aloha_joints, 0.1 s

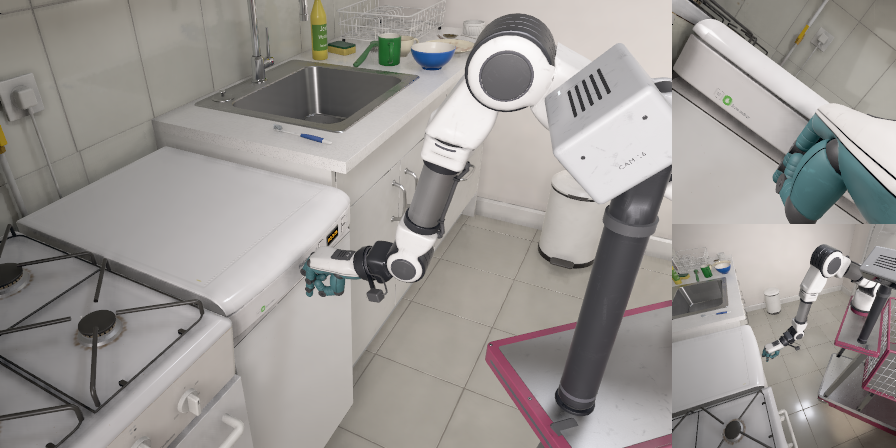R joints -57 57 -5 110 2 -51 4, 693 457 752, 30 35 -89, 57 68 46, 0, tips 22 44 81, 17 48 125, 6 44 75, -10 40 66. Camera -132 607 1436, 82 -21 -53, -26 -96 -3
[-0.988, 0.987, -0.089, 1.924, 0.043, -0.891, 0.068, 0.00, 0.022, 0.044, 0.081, 0.017, 0.048, 0.125, 0.006, 0.044, 0.075, -0.010, 0.040, 0.066]

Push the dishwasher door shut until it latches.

[-0.982, 0.991, -0.089, 1.904, 0.037, -0.874, 0.069, 0.00, 0.022, 0.045, 0.081, 0.018, 0.048, 0.124, 0.006, 0.045, 0.075, -0.010, 0.040, 0.067]
